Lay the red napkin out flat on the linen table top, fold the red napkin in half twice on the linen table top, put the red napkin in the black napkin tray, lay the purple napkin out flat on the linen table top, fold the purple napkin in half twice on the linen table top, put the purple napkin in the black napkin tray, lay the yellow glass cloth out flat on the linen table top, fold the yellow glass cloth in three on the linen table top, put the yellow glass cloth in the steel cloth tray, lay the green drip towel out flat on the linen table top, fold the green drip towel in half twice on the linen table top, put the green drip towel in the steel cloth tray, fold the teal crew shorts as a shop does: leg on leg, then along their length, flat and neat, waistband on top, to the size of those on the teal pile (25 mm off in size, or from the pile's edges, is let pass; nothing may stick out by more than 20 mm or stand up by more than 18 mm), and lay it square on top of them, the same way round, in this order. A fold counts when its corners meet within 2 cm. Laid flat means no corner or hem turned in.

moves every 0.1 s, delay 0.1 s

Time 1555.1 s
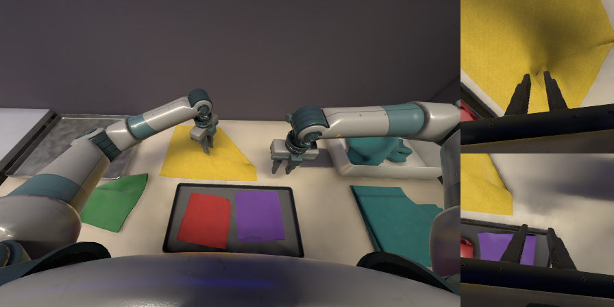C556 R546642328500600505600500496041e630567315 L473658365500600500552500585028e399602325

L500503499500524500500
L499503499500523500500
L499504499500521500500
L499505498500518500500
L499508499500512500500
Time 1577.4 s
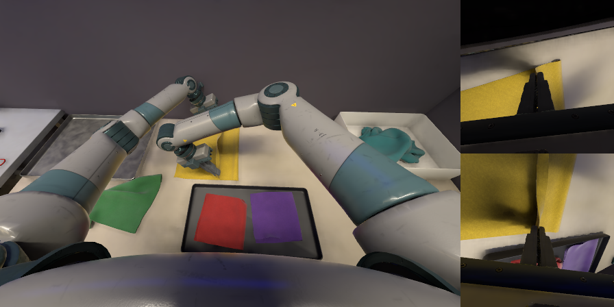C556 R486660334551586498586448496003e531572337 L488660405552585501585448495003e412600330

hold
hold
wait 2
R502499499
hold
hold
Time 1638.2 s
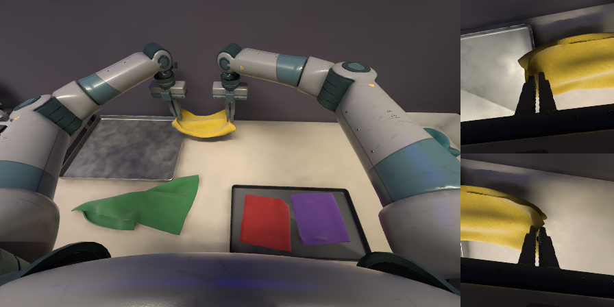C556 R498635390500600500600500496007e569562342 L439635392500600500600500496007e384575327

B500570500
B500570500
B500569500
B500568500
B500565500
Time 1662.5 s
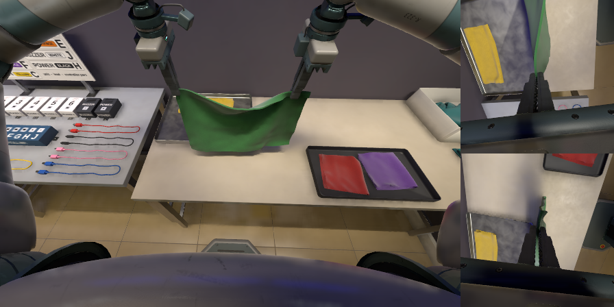C556 R548582362500599514496514401007e624536321 L456582365500599514497514401003e379536326

hold
hold
hold
hold
hold
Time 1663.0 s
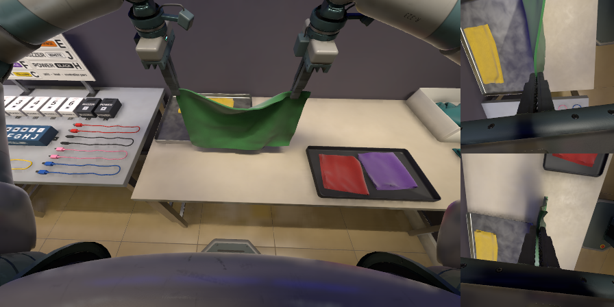C556 R548582363500599514496514401007e624536321 L456582365500599514497514401003e379536326

hold
hold
hold
hold
hold
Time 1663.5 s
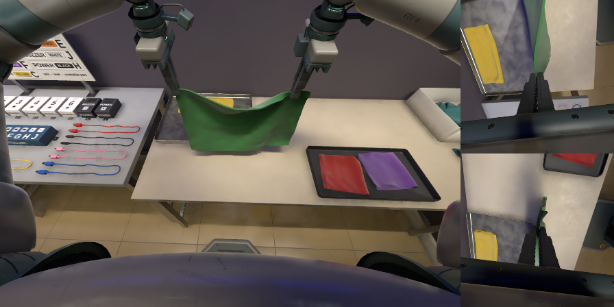C556 R548582363500599514496514401007e624536321 L456582365500599514497514401003e379536326

hold
hold
hold
hold
hold
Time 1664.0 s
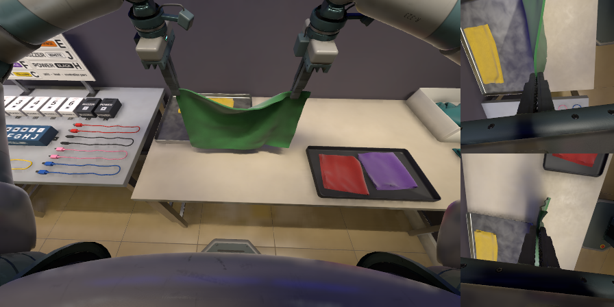C556 R548582363500599514496514401007e624536321 L456582365500599514497514401003e379536326

hold
hold
hold
hold
hold
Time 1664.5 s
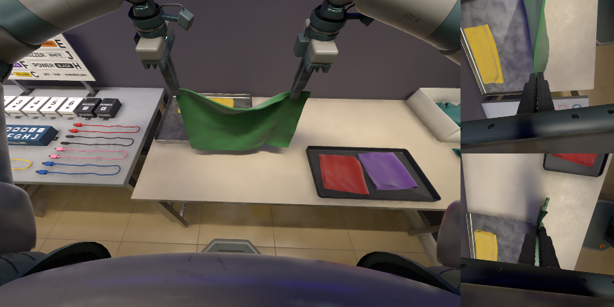C556 R548582363500599514496514401007e624536321 L456582365500599514497514401003e379536326

hold
hold
hold
hold
hold
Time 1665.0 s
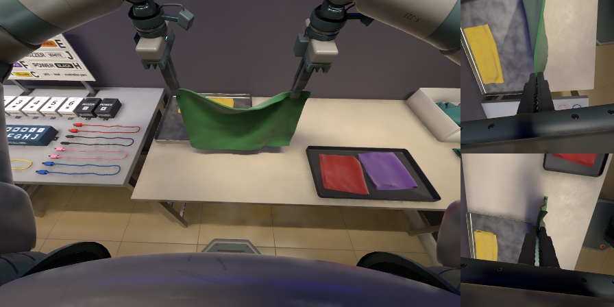C556 R548582363500599514496514401007e624536321 L456582365500599514497514401003e379536326

hold
hold
hold
hold
hold
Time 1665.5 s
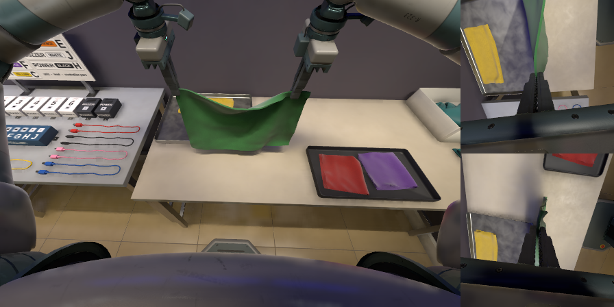C556 R548582363500599514496514401007e624536321 L456582365500599514497514401003e379536326

hold
hold
R500500491 L500498491499500500500
R501502482 L499498482
R501505469499500500500 L499497470499500500500
R502507460498500500500 L498496461498500500500
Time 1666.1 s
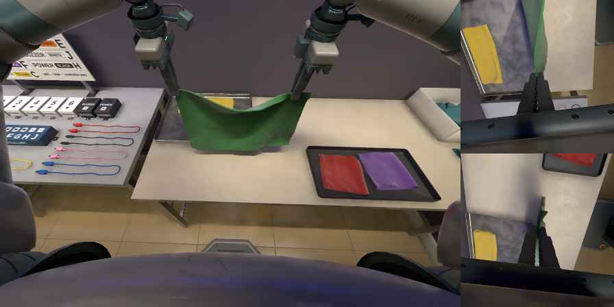C556 R548583360500599514496514401007e624536320 L456582363500599514497514401003e378536326

R503508454 L497495455497500500500e490494492
R504508452497500500500 L497495452
R504508451497500500500 L497495452497500500500
R504509452497500500500 L497495453497500500500
R503508459497500500500e510501491 L497496460497500500500
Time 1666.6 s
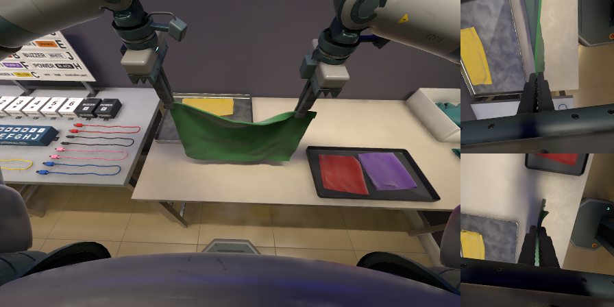C556 R549586343500599511496511401007e630538316 L455581347500599512497512401003e374534323

R502506468 L497497468497500500500
R501503480 L498498480
L499498489
hold
hold
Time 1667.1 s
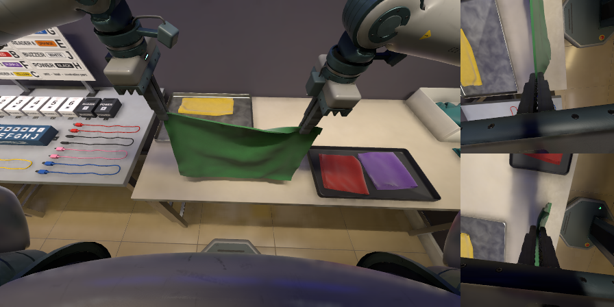C556 R550588332500600509496509401007e632537314 L454579335501600509497509400003e372532321

hold
hold
hold
hold
R499499498
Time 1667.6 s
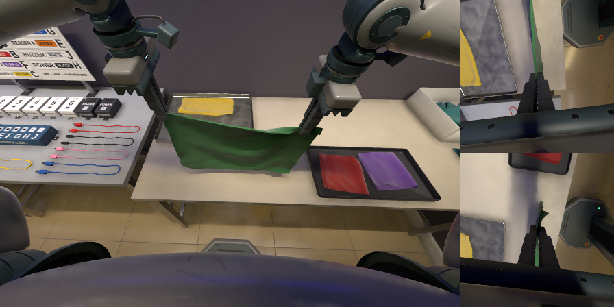C556 R550588331500600509496509400007e632537314 L454579334501600509497509400003e372532321

hold
hold
R500499499
hold
hold
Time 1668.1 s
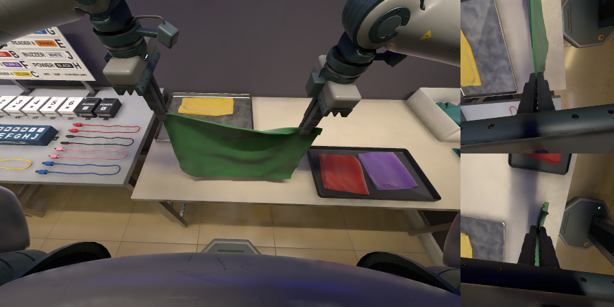C556 R550588331500600509496509400007e632537314 L454579335501600509497509400003e372532321

B500499500
B503494500
B507486500
B511477500
B514469500
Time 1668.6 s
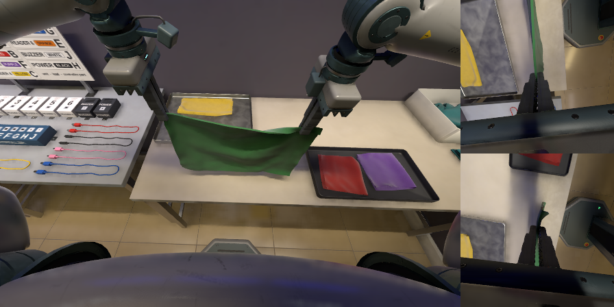C555 R551588331501600509496509400007e634537315 L455579335501600509497509400003e373532321

L504499500500500501500 B518462500
B521455500
B524450500
B526445500
B528442500
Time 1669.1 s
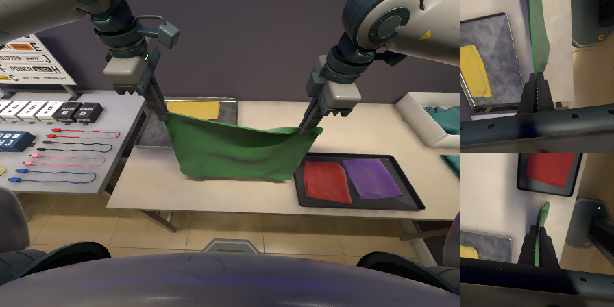C556 R550588331500600509496509400007e633537314 L454579335500600509497509400003e373532321

L502499499 B529439500
B530437500
B530437500
B530438500
B529440500
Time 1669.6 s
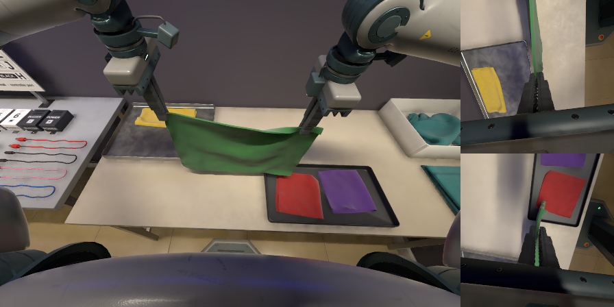C556 R550588331500600509496509400007e632537314 L454579335500600509497509400003e372532321

B527443501
B525447500
B523452500
B520459500
B516466500
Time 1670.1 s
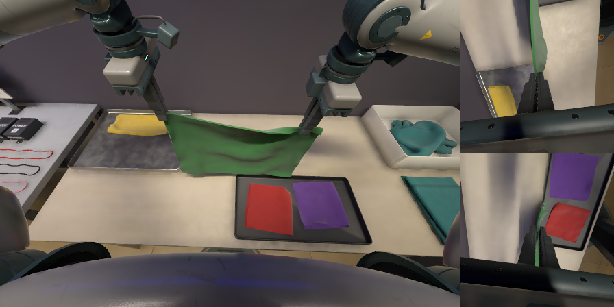C556 R550588331500600509496509400007e632537313 L454579334500600509497509400003e372532321

B512473500
B509481500
B505490500
hold
hold
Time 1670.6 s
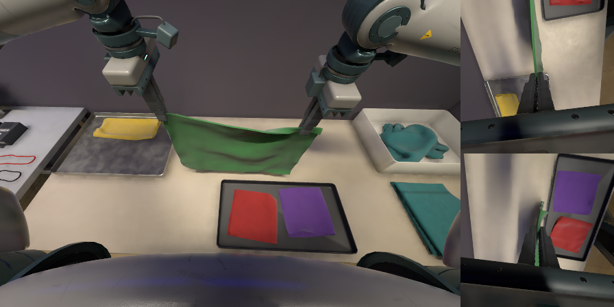C556 R550588331500600509496509400007e631536313 L454579334500600509497509400003e371532320

hold
hold
hold
hold
hold
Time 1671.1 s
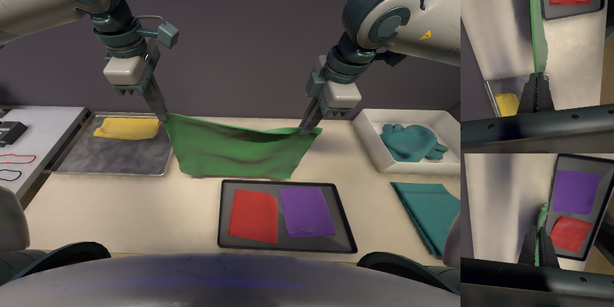C556 R550588331500600509496509400007e632537314 L454579335500600509497509400003e372532321

hold
hold
hold
hold
hold
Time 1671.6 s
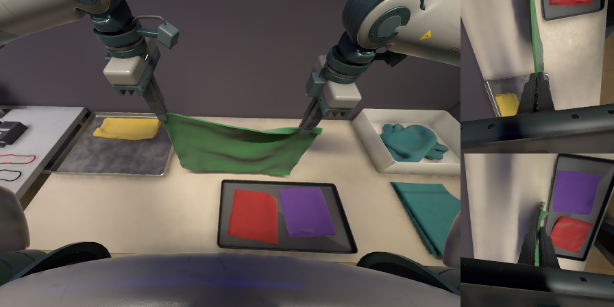C556 R550588331500600509496509400007e632537314 L454579335500600509497509400003e372532321

hold
hold
hold
hold
hold
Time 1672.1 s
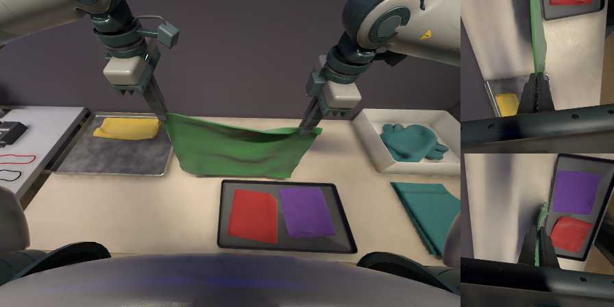C556 R550588331500600509496509400007e632537314 L454579335500600509497509400003e372532321

hold
hold
hold
hold
hold
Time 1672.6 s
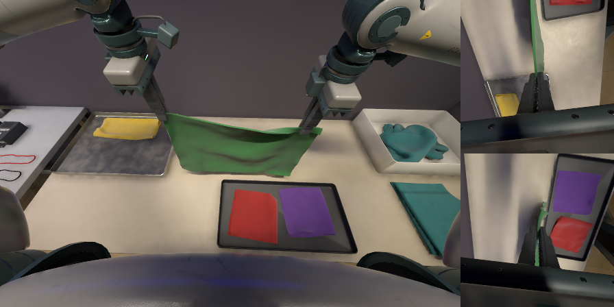C556 R550588331500600509496509400007e632537314 L454579335500600509497509400003e372532321

hold
hold
hold
hold
hold
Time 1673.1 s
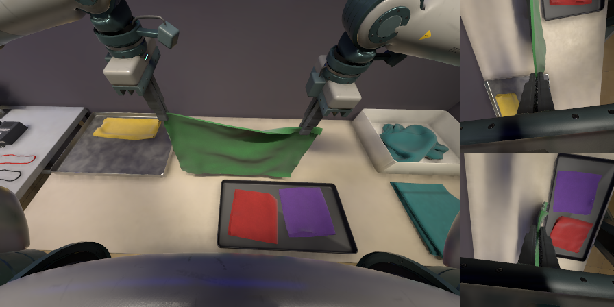C556 R550588331500600509496509400007e632537314 L454579335500600509497509400003e372532321

hold
hold
hold
hold
hold
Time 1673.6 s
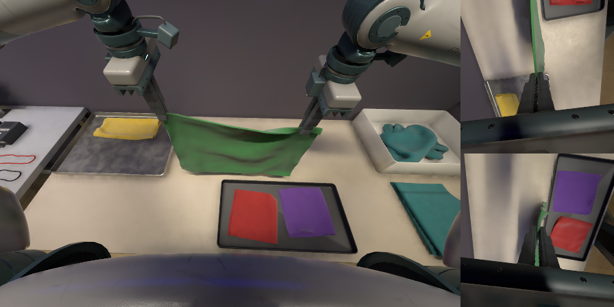C556 R550588331500600509496509400007e632537314 L454579335500600509497509400003e372532321

hold
R500503499 L500505499
R500509499 L500512498
R501516499499500500500 L500522499499500500500
R501522500 L500528500
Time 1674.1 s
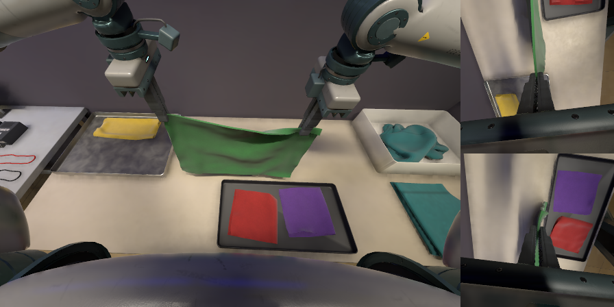C556 R550589331500600509496509400007e632537314 L454581335500600509497509400003e372533321

R501525501498500500500 L500531503498500500500
R500526503498499500500 L500529505498500500500
R501524507498499500500 L500526508498500500500
R501522511498500500500 L501523513498500500500
R501518514498500500500 L501519517
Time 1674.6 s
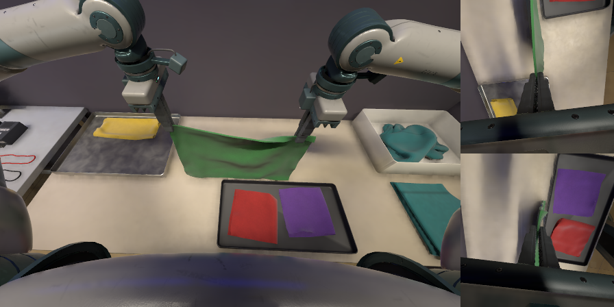C556 R551599333500600506497506400007e633544314 L454593336500600506497506400003e372540322

R501515518 L501516522499500500500
R501515521498500500500 L501515525499500500500
R501516524498500500500 L501517528498500500500
R501518527498500500500 L501519531498500500500
R501519528498500500500e492510507 L501520533498500500500
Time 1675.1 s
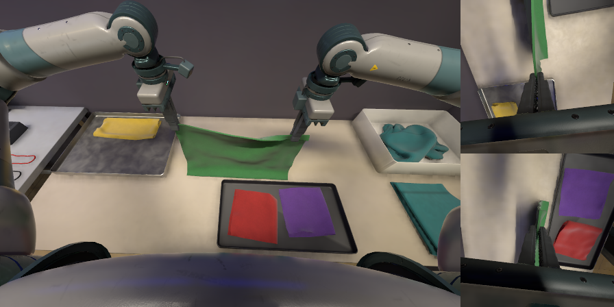C556 R551607341500600503496503400007e632550316 L455600346500600503497503400003e373546324

R501517526 L501517529498500500500
R501513521499500500500 L501513523
R501508512 L500508514
hold
hold
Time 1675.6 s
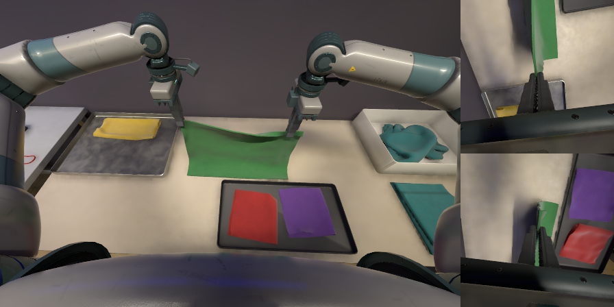C556 R551614350500600499496499400007e629553317 L455608357500600500497500400003e377551326

hold
hold
hold
hold
hold
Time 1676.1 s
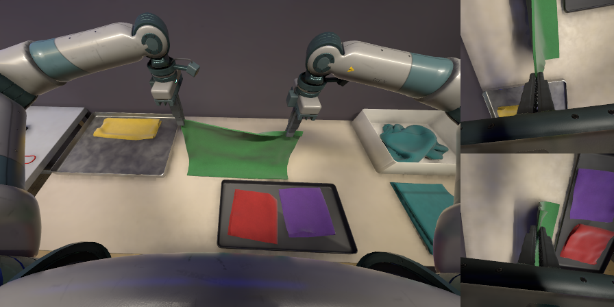C556 R551614351500600500497500400007e629553318 L455608358500600500497500400003e377551326

hold
hold
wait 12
R499503505 L500504506
R499508513499500500500 L501510514
R500516523498500500500 L501519525499500500500
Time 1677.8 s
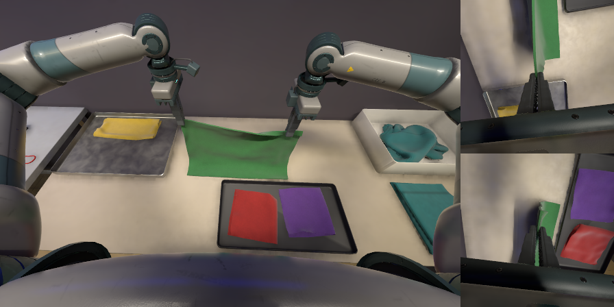C556 R551615352500600500496500400007e629553318 L455608359500600500497500400003e377551327

R501522530498500500500 L501525533e514512509
R501527535498500500500 L501529538
R501529536498500500500 L502530540500500500500
R501530536498500500500 L502532539
R502531535498500500500 L501533539500500500500
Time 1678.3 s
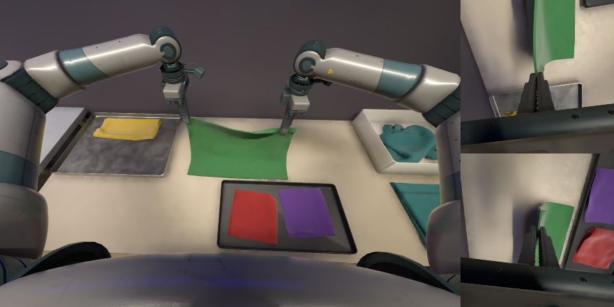C556 R551625365500600496496496400007e624558321 L456620373500600498497498400003e382556330

R501531535498500500500 L501535538
R501532534498500500500 L501535537
R501532533498500500500 L501536536500500501500
R501533532498500500500 L501536535
R501533531498500500500 L501537533e528516511
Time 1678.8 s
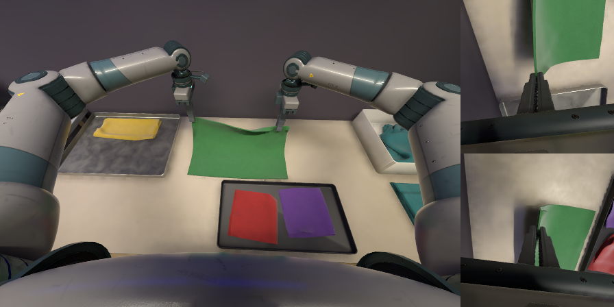C556 R552638379500600491496491400007e615565327 L456635389500600497497497400003e391564334

R502533529498500500500e471516513 L500537530
R501533526498500500500 L500537527501500500500
R501532524498500500500 L500536525
R501531521 L500536522
R501529518499500500500 L501534519
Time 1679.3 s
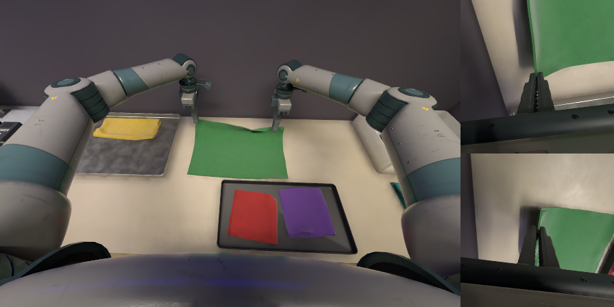C556 R552652391500599487496487401007e604571331 L456650401500600496497496400003e402570338

R501525514 L501529516
R500520511 L500524512
R500515507 L500517508
R500511504 L500512504
R500506502
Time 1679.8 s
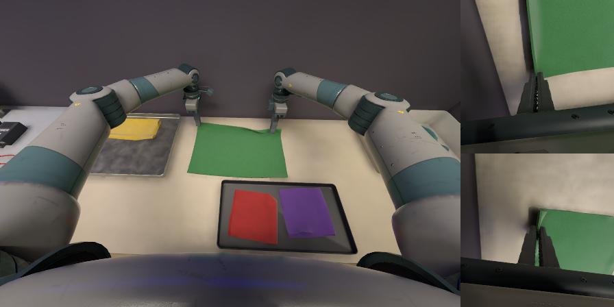C556 R552662396500599486496486401007e595576334 L456661407499600497497497400003e410576339

L500502500
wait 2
L500499499
hold
R500499498501500500521 L500499500500500500515
R500500497502500500500 L500499501502500500500
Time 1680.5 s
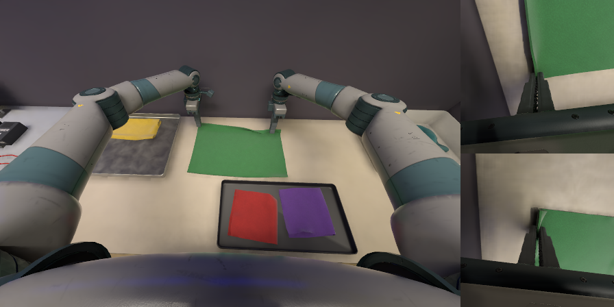C556 R552663397500599486496486401007e594577334 L457662408499600497497497400003e411577339

R500500500505500500510 L501498501503500500505
R501500507509500500500 L501497501503500500500
R501500514512500500500 L502494500
R501500519512500500500 L502491500
R501500521512500500497 L503489500501500500506
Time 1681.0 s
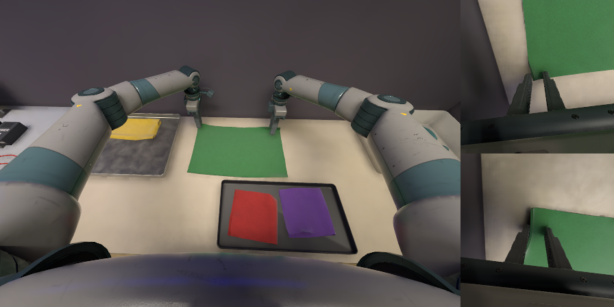C556 R553664399500600495496495400031e598577332 L457662408499600500497500400023e410577339

R500500521511500499500 L504487500
R500499521511500499500 L505486500500500500505
R500498520512500499500 L508485499
R500490516510500500504 L512484498500500500508
R500478509 L517484497
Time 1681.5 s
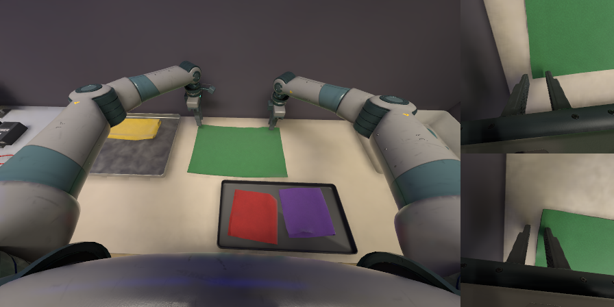C556 R553664408501599510496510401028e599577332 L459657409499600500497500400034e411575339

R500468503 L518485496500500500503
R500465499 L516488496
R500472498 L511492496
hold
R499492498499500500505
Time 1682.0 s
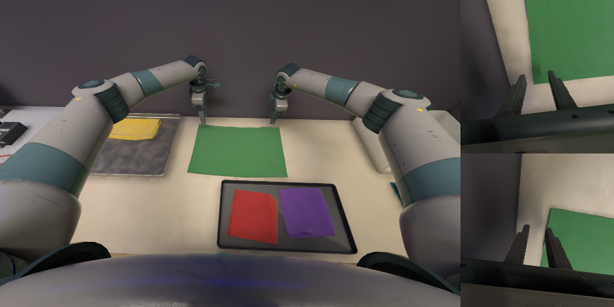C556 R553654411501599516496516401032e603572332 L465652408499600500497500400045e413573341

hold
R500498499500500500497
hold
hold
hold
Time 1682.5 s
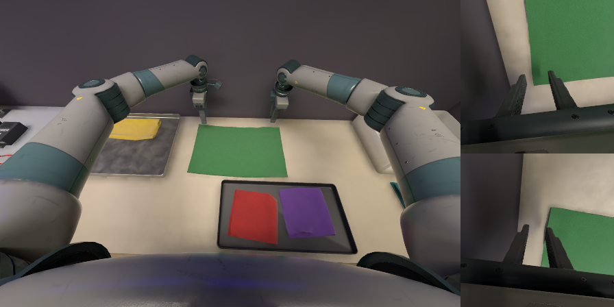C556 R553652411501599516496516401034e603571332 L466652408499600500497500400045e414572341

hold
hold
hold
hold
L499498498
hold
hold
hold
L500499499
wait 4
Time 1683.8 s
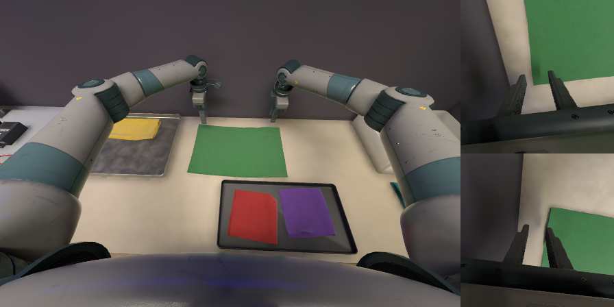C556 R553652411500599516496516401034e603571332 L465652408499600500497500400045e413572341

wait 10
R500507490496499500507 L501506498500501500503
R501515480492499500519 L502514497499503500508e510506501
R501524473487499500500 L504524496498504500500
R501528472485499500500 L504527497498505500500
R501525480488499500500 L502525498
